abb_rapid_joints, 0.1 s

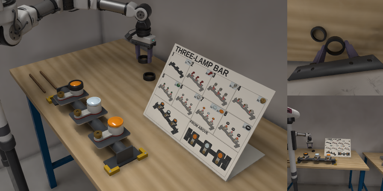R joints -33 95 97 87 85 82 111, 801 -107 74, 1 -1 -100, -25 97 -1, 58. Torso joints 683. Base. Camera 15 -1166 711, 50 68 -54, 80 -60 -1
MoveAbsJ [-32.6,94.8,97.4,87.5,85.0,82.2,111.2], vmax, fine, tool0;
g_MoveTo 58.0;
Set_torso [682.9];
Set_base [0.0,0.0,0.0];

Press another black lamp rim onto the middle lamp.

MoveAbsJ [-33.8,96.6,96.2,96.8,83.9,82.7,103.2], vmax, fine, tool0;
g_MoveTo 48.0;
Set_base [-0.3,-0.2,0.0];
